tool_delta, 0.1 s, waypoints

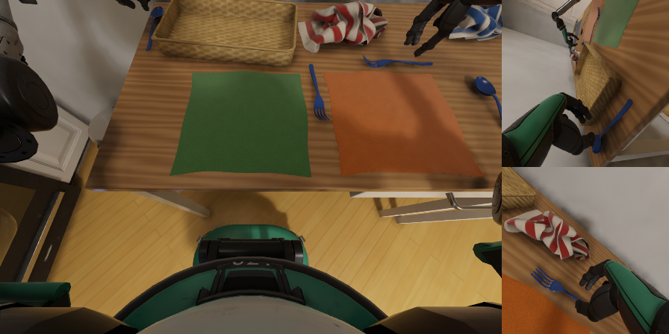R 399 264 422, 0 100 0, 0 0 100, 25, tips 15 27 124, 24 67 126, 6 67 125, -10 40 66, -21 39 60. L -293 243 552, 16 83 54, -99 14 9, 24, tips 15 -27 124, 24 -66 126, 6 -66 125, -10 -40 66, -22 -40 59. Base. Head 0 52. Camera 1136, 0 93 37, 100 0 0

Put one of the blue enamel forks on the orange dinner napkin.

R501501517500500498500t500500500i500500500m500500500r500500500l500500500 L504503524501500500499t500500500m500500500r500500500l500500500 B500501500 E505497
